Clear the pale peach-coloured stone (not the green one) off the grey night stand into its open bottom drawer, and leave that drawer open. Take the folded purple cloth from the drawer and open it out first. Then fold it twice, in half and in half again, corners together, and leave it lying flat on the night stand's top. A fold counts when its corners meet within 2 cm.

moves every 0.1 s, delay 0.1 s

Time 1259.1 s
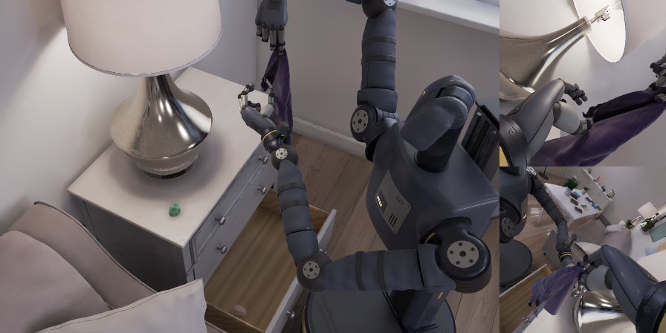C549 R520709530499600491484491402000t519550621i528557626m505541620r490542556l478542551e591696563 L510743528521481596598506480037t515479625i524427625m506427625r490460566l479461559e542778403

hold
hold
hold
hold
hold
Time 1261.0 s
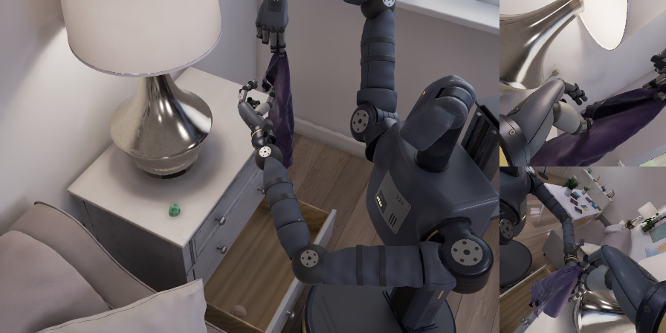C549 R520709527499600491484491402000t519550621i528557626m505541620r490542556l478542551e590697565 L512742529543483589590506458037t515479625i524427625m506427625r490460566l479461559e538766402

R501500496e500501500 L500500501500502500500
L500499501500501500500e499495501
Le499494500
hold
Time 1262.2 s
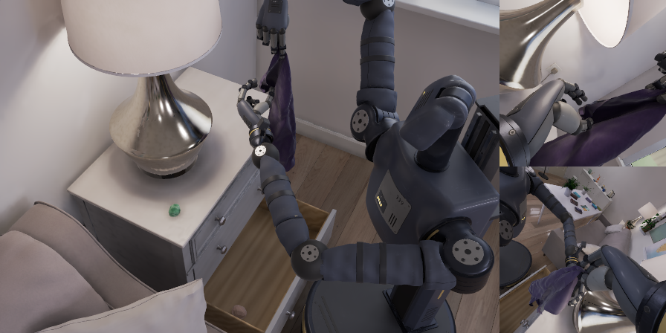C549 R520709526499600491484491402000t519550621i528557626m505541620r490542556l478542551e590698565 L511742530545484588589505455037t515479625i524427625m506427625r490460566l479461559e538763403

hold
hold
hold
hold
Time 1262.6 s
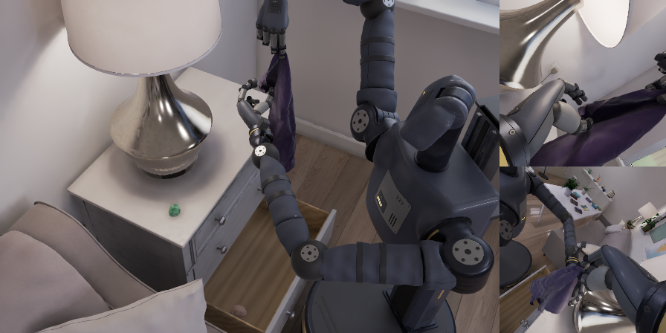C549 R520709526499600491484491402000t519550621i528557626m505541620r490542556l478542551e590698565 L511742530545484588589505455037t515479625i524427625m506427625r490460566l479461559e538763403

hold
hold
hold
hold
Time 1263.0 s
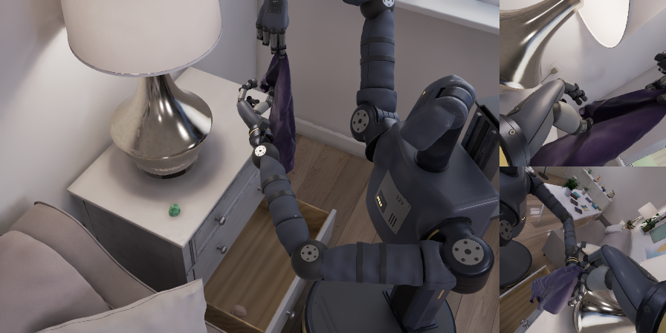C549 R520709526499600491484491402000t519550621i528557626m505541620r490542556l478542551e590698565 L511742530545484588589505455037t515479625i524427625m506427625r490460566l479461559e538763403

hold
hold
hold
hold
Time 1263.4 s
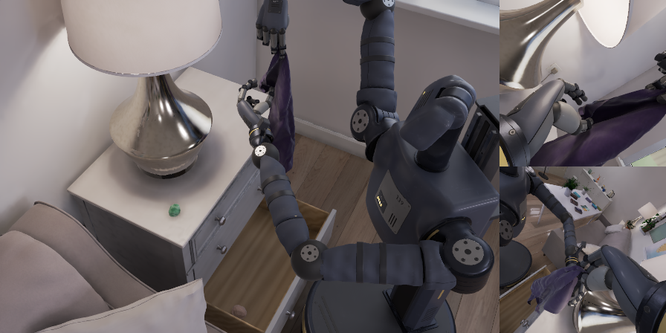C549 R520709526499600491484491402000t519550621i528557626m505541620r490542556l478542551e590698565 L511742530545484588589505455037t515479625i524427625m506427625r490460566l479461559e538763403

hold
hold
hold
hold
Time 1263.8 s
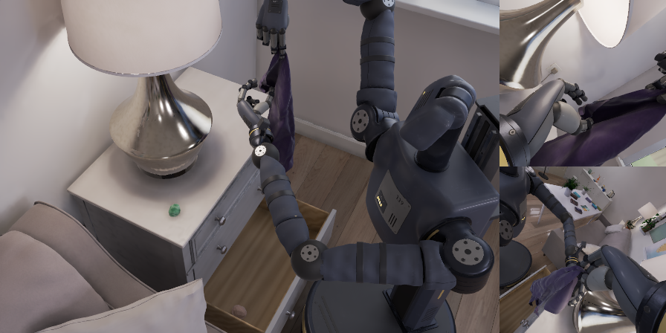C549 R520709526499600491484491402000t519550621i528557626m505541620r490542556l478542551e590698565 L511742530545484588589505455037t515479625i524427625m506427625r490460566l479461559e538763403

hold
hold
hold
hold
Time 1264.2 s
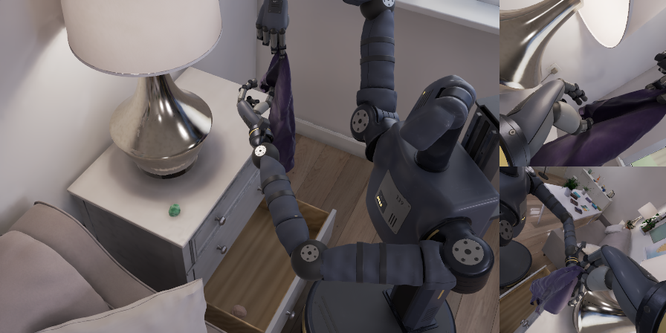C549 R520709526499600491484491402000t519550621i528557626m505541620r490542556l478542551e590698565 L511742530545484588589505455037t515479625i524427625m506427625r490460566l479461559e538763403

hold
hold
hold
hold
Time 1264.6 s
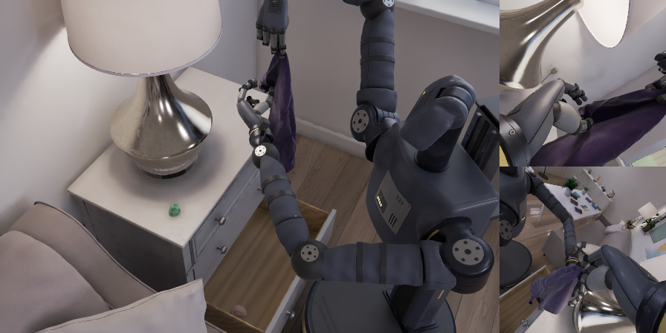C549 R520709526499600491484491402000t519550621i528557626m505541620r490542556l478542551e590698565 L511742530545484588589505455037t515479625i524427625m506427625r490460566l479461559e538763403

hold
hold
hold
hold
hold
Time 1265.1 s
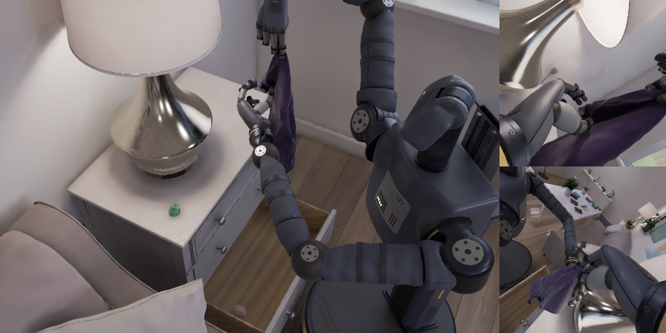C549 R520709526499600491484491402000t519550621i528557626m505541620r490542556l478542551e590698565 L511742530545484588589505455037t515479625i524427625m506427625r490460566l479461559e538763403

hold
hold
hold
hold
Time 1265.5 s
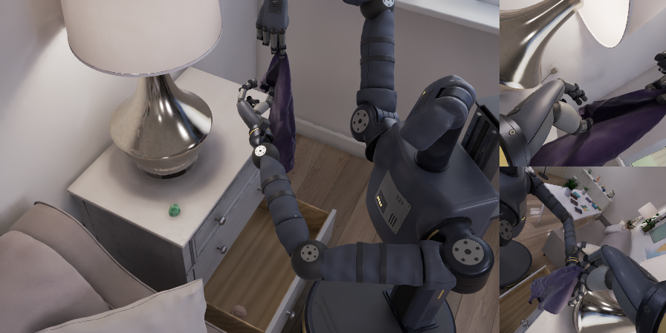C549 R520709526499600491484491402000t519550621i528557626m505541620r490542556l478542551e590698565 L511742530545484588589505455037t515479625i524427625m506427625r490460566l479461559e538763403

hold
hold
hold
Lm500499500
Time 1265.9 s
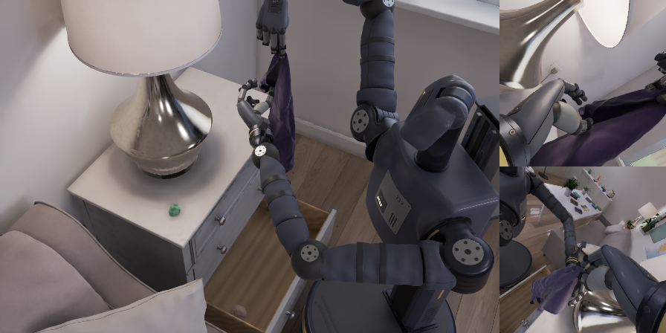C549 R520709526499600491484491402000t519550621i528557626m505541620r490542556l478542551e590698565 L511742530545484588589505455037t515479625i524427625m506427625r490460566l479461559e538763403

L500502499t500509500i500491500m500491500
L500504499t500511500i500490500m500489500
L500504499500500501500t500509500
L500504498m500497500
L500503499
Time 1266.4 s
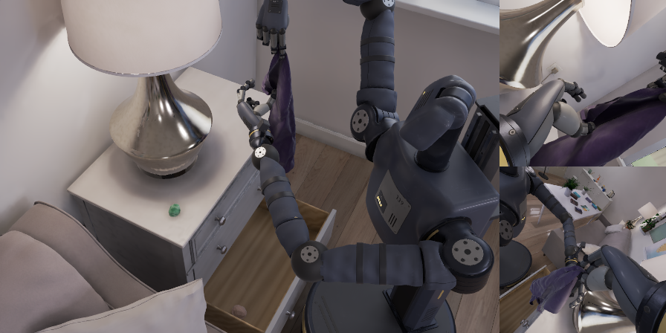C549 R520709526499600491484491402000t519550621i528557626m505541620r490542556l478542551e590698565 L511743529545484588589506455056t515489625i524418625m506417626r490460566l479461559e538764403

hold
hold
hold
hold
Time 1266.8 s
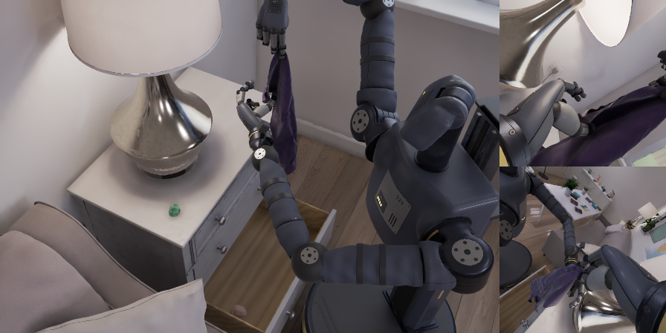C549 R520709526499600491484491402000t519550621i528557626m505541620r490542556l478542551e590698565 L511744529545484588589506455058t515490625i524417625m506417626r490460566l479461559e538765402

L501500499
hold
hold
hold
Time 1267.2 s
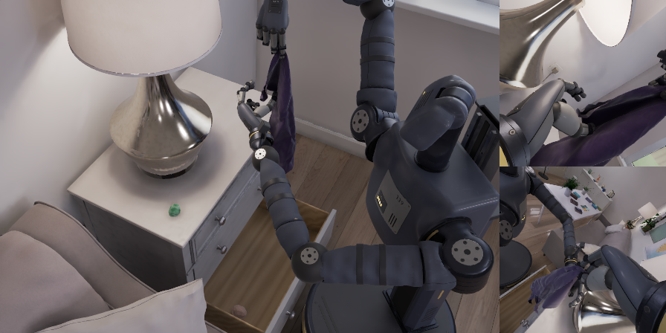C549 R520709526499600491484491402000t519550621i528557626m505541620r490542556l478542551e590698565 L512744529545484588589506455058t515490625i524417625m506417626r490460566l479461559e538765402

hold
hold
hold
hold
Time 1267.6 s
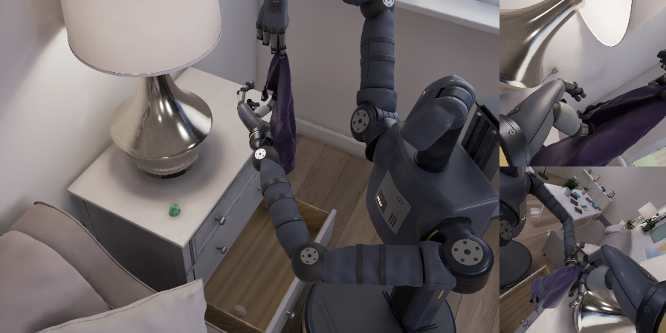C549 R520709526499600491484491402000t519550621i528557626m505541620r490542556l478542551e590698565 L512744529545484588589506455058t515490625i524417625m506417626r490460566l479461559e538765402

hold
hold
hold
hold
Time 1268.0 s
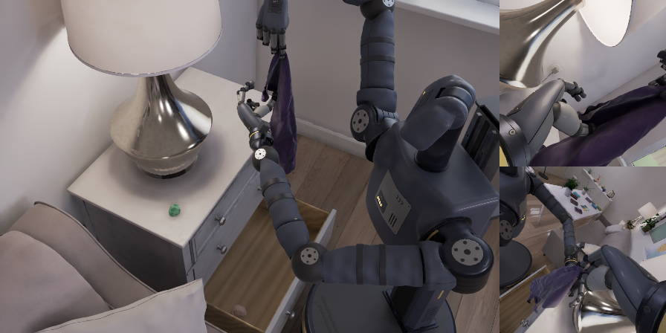C549 R520709526499600491484491402000t519550621i528557626m505541620r490542556l478542551e590698565 L512744529545484588589506455058t515490625i524417625m506417626r490460566l479461559e538765402

hold
hold
hold
hold
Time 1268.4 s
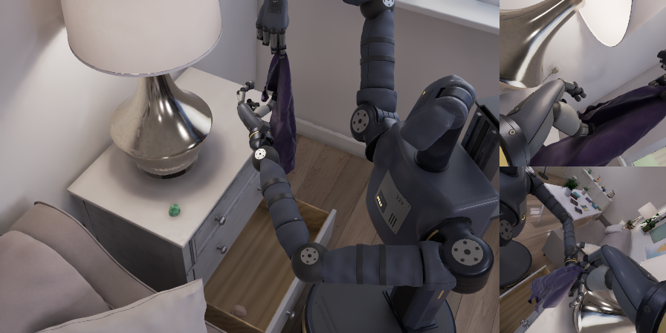C549 R520709526499600491484491402000t519550621i528557626m505541620r490542556l478542551e590698565 L512744529545484588589506455058t515490625i524417625m506417626r490460566l479461559e538765402

hold
hold
hold
hold
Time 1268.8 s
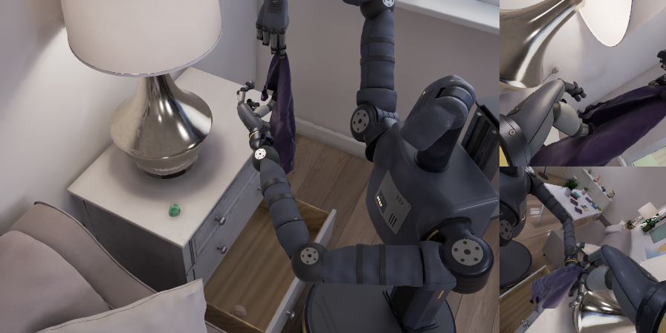C549 R520709526499600491484491402000t519550621i528557626m505541620r490542556l478542551e590698565 L512744529545484588589506455058t515490625i524417625m506417626r490460566l479461559e538765402

hold
hold
hold
hold
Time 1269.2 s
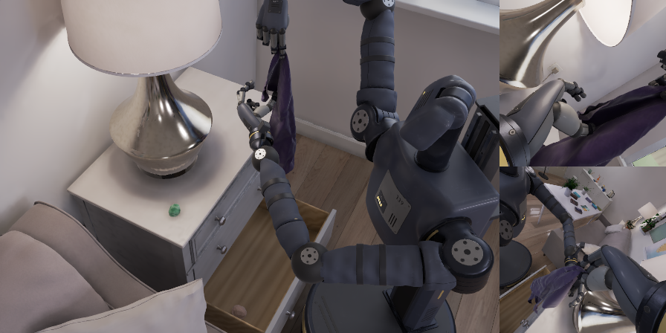C549 R520709526499600491484491402000t519550621i528557626m505541620r490542556l478542551e590698565 L512744529545484588589506455058t515490625i524417625m506417626r490460566l479461559e538765402

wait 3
L500499496t500497500i500503500m500503500
L500498493t500489500i500511500m500511500e498495493
L499498491t500495499i500502500m500502499
L499498490t501484497i499507499m500507498r500500498l500500498
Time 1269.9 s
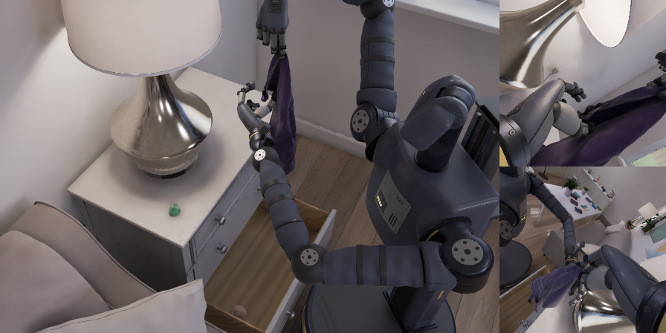C549 R520709526499600491484491402000t519550621i528557626m505541620r490542556l478542551e590698565 L512744528545484588589506455050t515486625i524421625m506421626r490460566l479461559e538764401

L499498491t500497500i500504500m500504500r500500499l500500501
L499499492t500498501m500504501r500500501l500500501
Lt500500501i500501500m500501500r500500501l500500501
L500500499t501485497i499507499m500507498r500500498l500499498
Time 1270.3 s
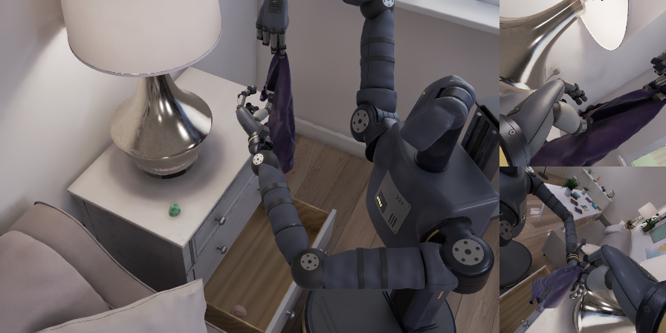C549 R520709526499600491484491402000t519550621i528557626m505541620r490542556l478542551e590698565 L511743524545484588589506455036t515478624i523427625m506427625r490460566l479461560e537763397

Lt500501500i500501500m500501500r500499500l501500500
Lt500504501i501499501r500500501
hold
Lt500503500
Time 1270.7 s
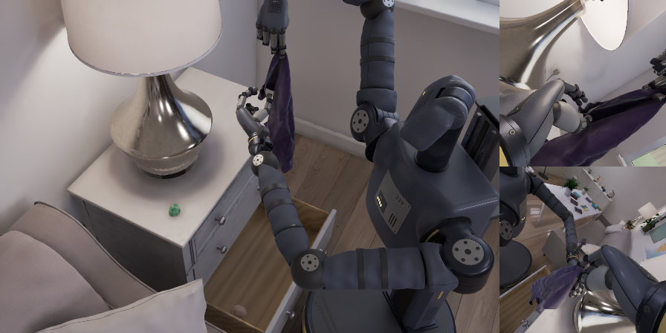C549 R520709526499600491484491402000t519550621i528557626m505541620r490542556l478542551e590698565 L511744524545484588589506455031t515475624i523430625m506429625r490460566l479461559e537763397

hold
hold
hold
hold
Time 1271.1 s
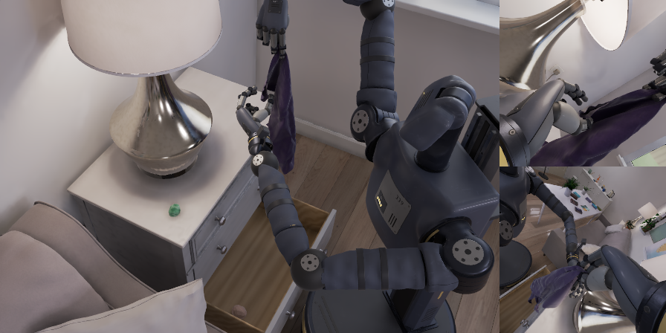C549 R520709526499600491484491402000t519550621i528557626m505541620r490542556l478542551e590698565 L511744524545484588589506455035t515478624i524428626m506428625r490460566l479461560e537763397

hold
hold
hold
hold
hold
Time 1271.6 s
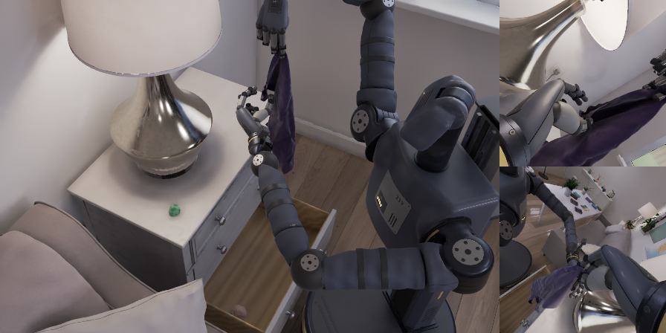C549 R520709526499600491484491402000t519550621i528557626m505541620r490542556l478542551e590698565 L511744524545484588589506455035t515478624i524428626m506428625r490460566l479461560e537763397

hold
hold
hold
hold
L501499499t500495500i500507499m500505500
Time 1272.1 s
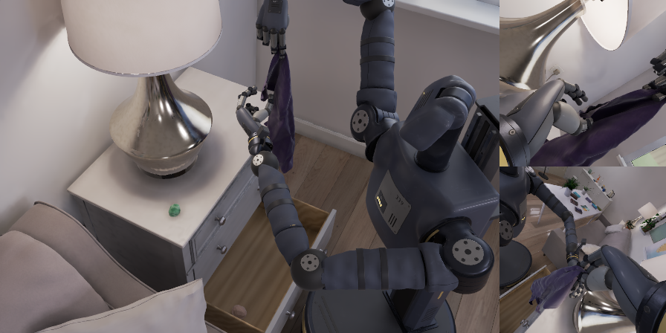C549 R520709526499600491484491402000t519550621i528557626m505541620r490542556l478542551e590698565 L511744524545484588589506455035t515478624i524428626m506428625r490460566l479461560e537763397

L502498498
L501498499i500506500m500505500
Lt500496500i500504500m500505500
Li500504500m500505500
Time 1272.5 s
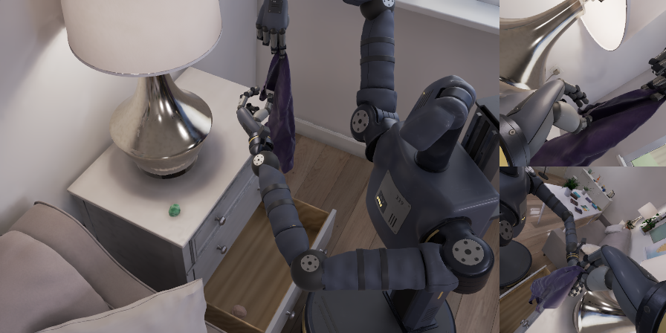C549 R520709526499600491484491402000t519550621i528557626m505541620r490542556l478542551e590698565 L511743523545484588589506455024t515474624i524435625m506434625r490460566l479461560e537763396

Lt500497500i500505500m500505500
Lt500496500i500505500m500505500
Li500505500m500505500
Lt499496500i500505500m500505500
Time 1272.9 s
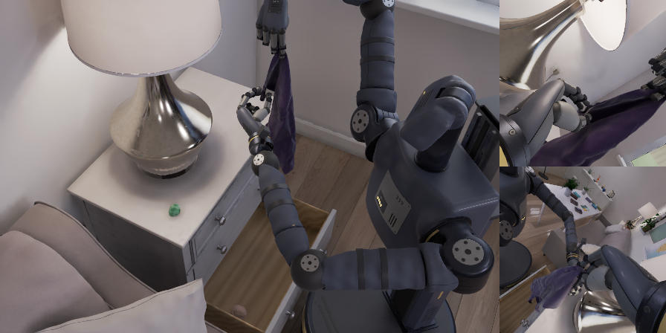C549 R520709526499600491484491402000t519550621i528557626m505541620r490542556l478542551e590698565 L511743523545484588589506455014t516469624i524441625m506440625r490460566l479461560e537763396

Lt499496500i500505500m500505500
Lt500496500i499505500m500505500
Lt500496500i499506500m500505500
Lt500496500i500506499m500505500
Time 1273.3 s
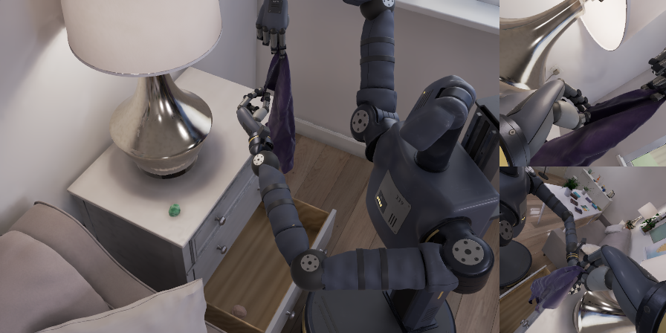C549 R520709526499600491484491402000t519550621i528557626m505541620r490542556l478542551e590698565 L511743523545484588589506455003t515465624i524447626m506446625r490460566l479461560e537763396

Lt500496500i500506499m500505500
Lt500495500m500505500
Lt500494500
Lt500496499m500502499
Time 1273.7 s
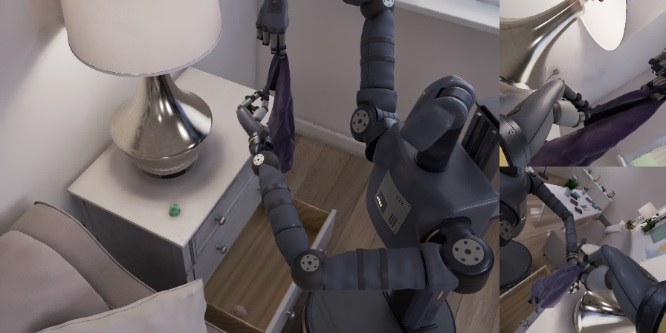C549 R520709526499600491484491402000t519550621i528557626m505541620r490542556l478542551e590698565 L511743523545484588589506455000t515463625i524452625m506451627r490460566l479461560e537763396

Lt502483494i497507497m499509495r500500498l500500499
Lt503471487i495512494m498515491r500500497l500500497
Lt505463481i494516492m498518488r500500497
Lr500500497l501500497
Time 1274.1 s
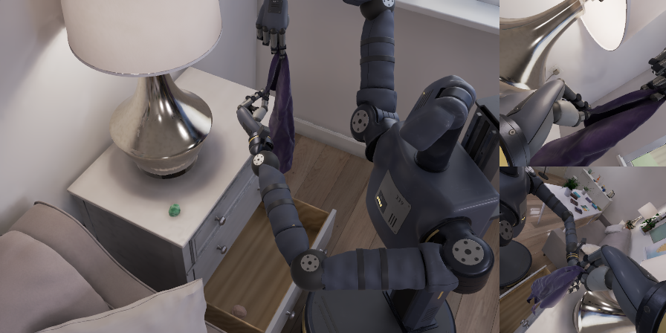C549 R520709526499600491484491402000t519550621i528557626m505541620r490542556l478542551e590698565 L511743523545484588589506455000t514463625i524453624m506452626r490460564l479461558e537763396

Lr500500497l501499497
Lr500500497
Lr500500497l500500498
Lr500500497l500500498
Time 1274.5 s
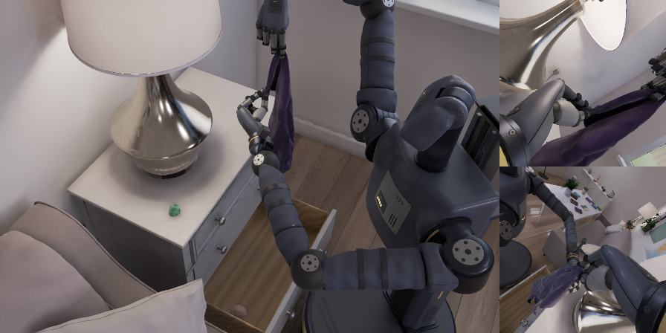C549 R520709526499600491484491402000t519550621i528557626m505541620r490542556l478542551e590698565 L511743523545484588589506455000t514462625i524452625m506452626r490460560l479460555e537763396

R500499500 Ll500500498
R499499503500500501500 L500499499r500499498l500499498
R497499506 L500497499499499500500
R495497510500500502500 L500496500498499501500l500499499
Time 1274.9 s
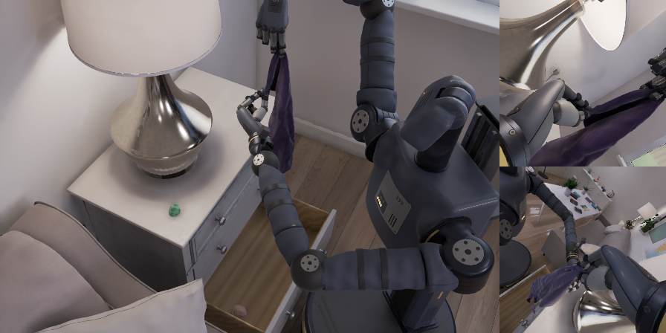C549 R520708527498600491485491402000t519550621i528557626m505541620r490542556l478542551e590698565 L511743523545485588589506455000t514462625i524452625m506452626r491460558l479460552e537763396

R493495514500500503500 L500494501498498501500r499499499l500499499
R491493519499500503500 L499492501497497501500
R489494522499500503500 L499491501497497502500r499499499
R488495523499500504500 L498490501497496502500r500498499
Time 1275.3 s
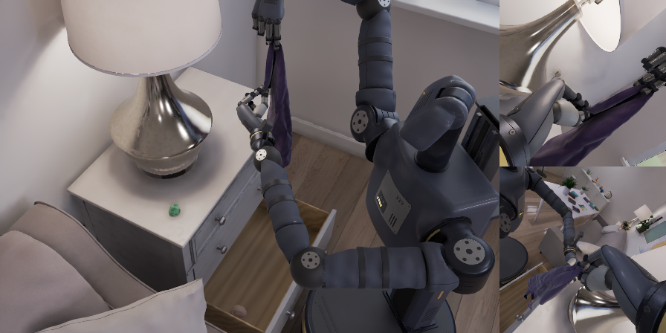C549 R516706534494599490485489402000t519550621i528557626m505541620r490542556l478542551e588698566 L511740524542489590591506458000t514462625i524452625m506452626r490459557l478459551e537759396

R488495523499500504500 L498489502496496502500
R488497522499500504500 L498488502496497502500
R487499522499500504500 L498488502496496502500
R486500523499501505500 L498488502496495502500m498517489
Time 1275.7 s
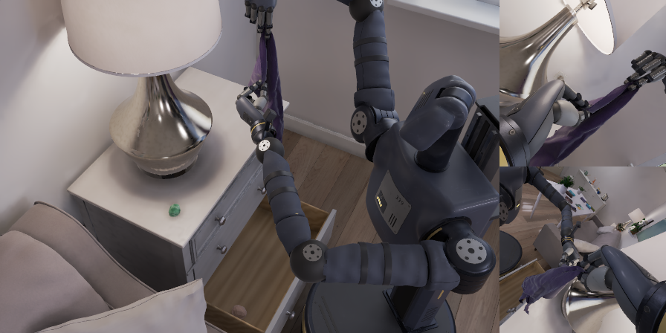C549 R510705544488599488485486402000t519550621i528557626m505541620r490542556l478542551e583700566 L510735525537495593593507463000t514462625i524452625m506452626r490457556l478459551e536752396

R487502523499501506500 L498486502496495502500
R487504522499501507500 L498485502496495502500
R486505522498501507500 L498485503495495502500
R486506521498501506500 L497484504495495502500
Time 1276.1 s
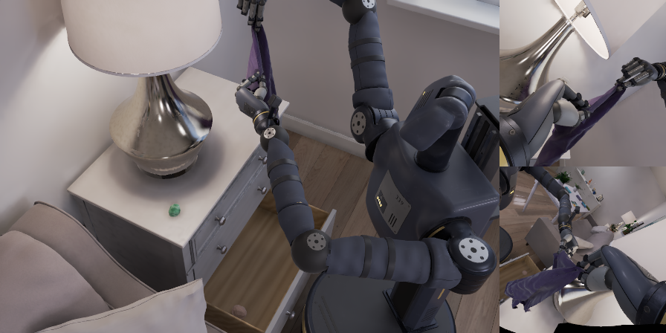C549 R504706554479597486486483403000t519550621i528557626m505541620r490542556l478542551e579703568 L508729526530502595595507470000t514462625i524452625m506452626r490457556l478459551e536744396

R487507520499501506500 L496482504495495502500
R487509518499501506500 L497480504495494502500
R488510516499502505500 L497479504495494502500
R490512513499502505500 L497481504495495502500
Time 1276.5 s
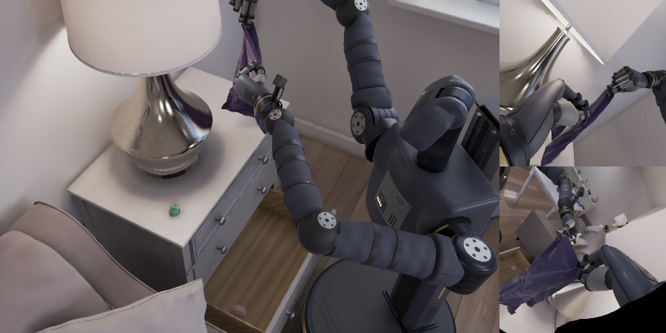C549 R498710563470594484486479403000t519550621i528557626m505540620r490542556l478542551e575707570 L507721529522511597597508477000t515461625i524451625m506452626r490457556l478459551e539730399

R493511509499501504500 L498484503496496501500
R495508506500501502500 L499488502498497501500
R497505503500501501500 L499492500
hold
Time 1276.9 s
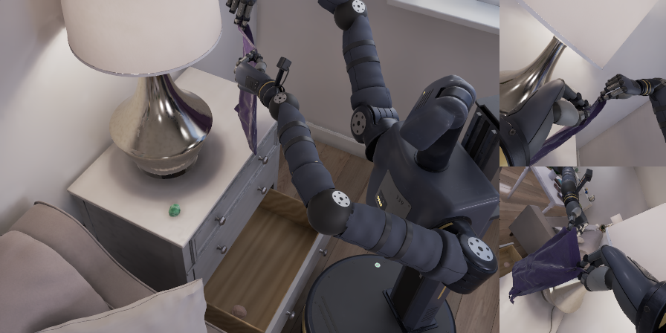C549 R495714566466592483486477404000t519550621i528558626m505540620r490542556l478542551e574710572 L505716531516517597598509483000t515461625i524451625m506452626r490457556l478459551e543718403

L500498497500500500500
hold
hold
hold
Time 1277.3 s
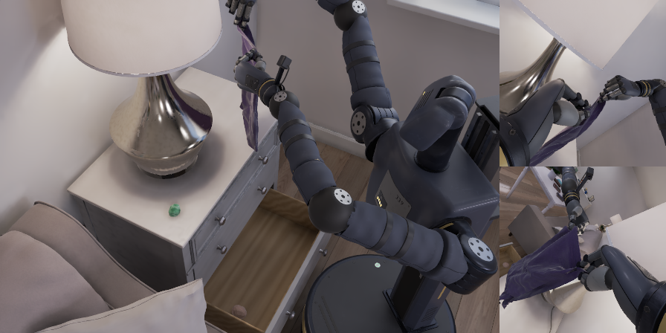C549 R495714566466592482486476404000t519550621i528558626m505540620r490542556l478542551e574711573 L505716531515517597598508483000t515461625i524451625m506452626r490457556l478459551e544716404

hold
hold
hold
hold
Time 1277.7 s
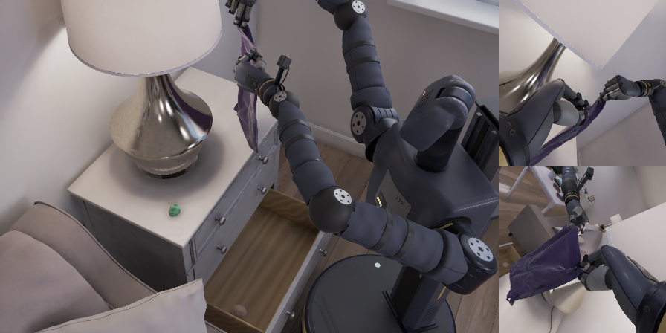C549 R495714566466592482486476404000t519550621i528558626m505540620r490542556l478542551e574711573 L505716531515517597598508483000t515461625i524451625m506452626r490457556l478459551e544716404

hold
hold
hold
hold
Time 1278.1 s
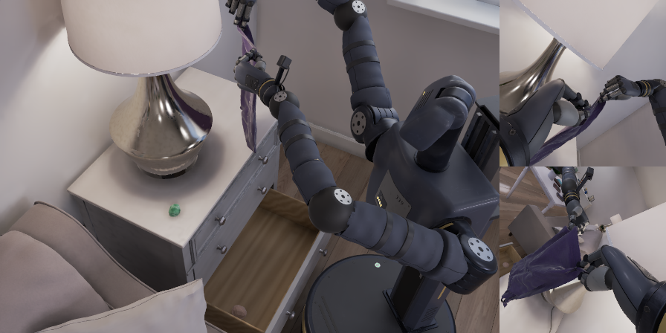C549 R495714566466592482486476404000t519550621i528558626m505540620r490542556l478542551e574711573 L505716531515517597598508483000t515461625i524451625m506452626r490457556l478459551e544716404

hold
hold
hold
hold
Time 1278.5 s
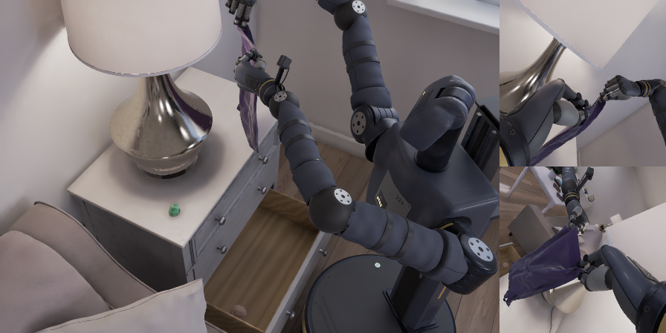C549 R495714566466592482486476404000t519550621i528558626m505540620r490542556l478542551e574711573 L505716531515517597598508483000t515461625i524451625m506452626r490457556l478459551e544716404

hold
hold
hold
hold
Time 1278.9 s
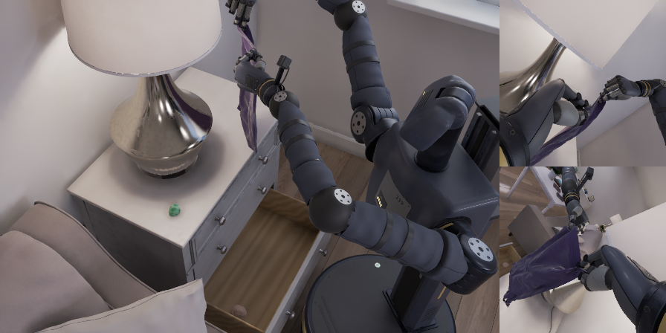C549 R495714566466592482486476404000t519550621i528558626m505540620r490542556l478542551e574711573 L505716531515517597598508483000t515461625i524451625m506452626r490457556l478459551e544716404

hold
R499500500501501500500 L499499497
R499501500500503501500
R498501499499505501500 L498499497
R497501499498507501500 L496499496
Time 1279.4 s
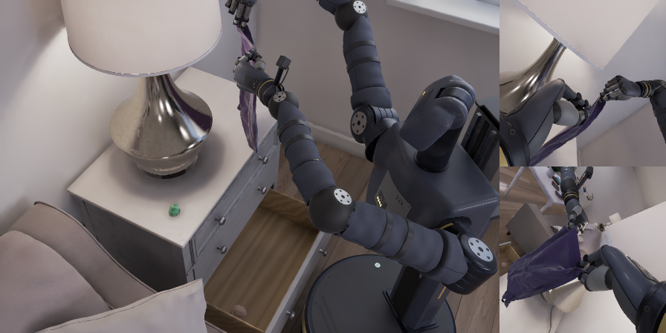C549 R494715566464592483483476404000t519550621i528558626m505540620r490542556l478542551e575711573 L505716531515517597598508483000t515461625i524451625m506452626r490457556l478459551e544716404

R496501499498509501500 L495499496
R496501499498511501500 L494499495
R496501499498510501500 L495499495
R497501499498508500500 L496499496
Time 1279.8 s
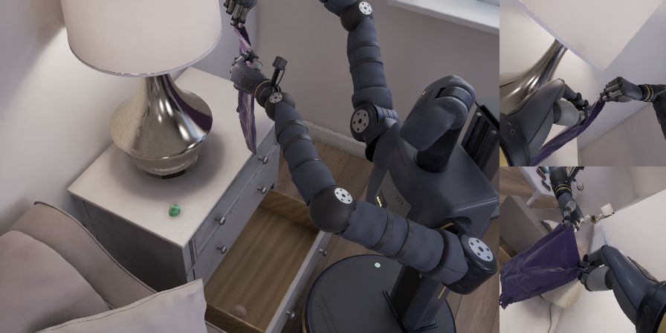C549 R493715565461591485471472408000t519550621i528558626m505540619r490542556l478542551e580713574 L502716530515517597598508483000t515461625i524451625m506452626r490457556l478459551e544716404

R497501500499506500500 L497499497e497506497
R498501500500505501500 L498499497e497506497
Le498503497
R500500501500501500500
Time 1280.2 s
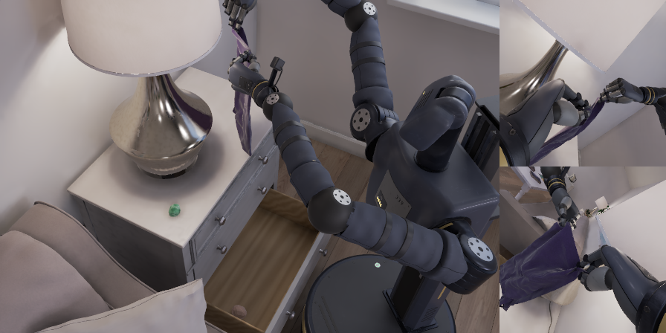C549 R491715565459590486464470411000t519550621i528558626m505540619r490542556l478542551e583714575 L501716530515517597598508483000t515461625i524451625m506452626r490457556l478459551e544717404

hold
L499499497
hold
hold
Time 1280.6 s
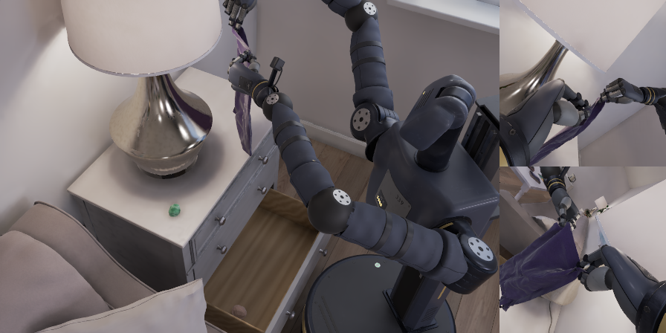C549 R492715565459590486464470412000t519550621i529558626m505540619r490542556l478542551e583714575 L501716530515517597598508483000t515461625i524451625m506452626r490457556l478459551e543717403

hold
hold
hold
hold
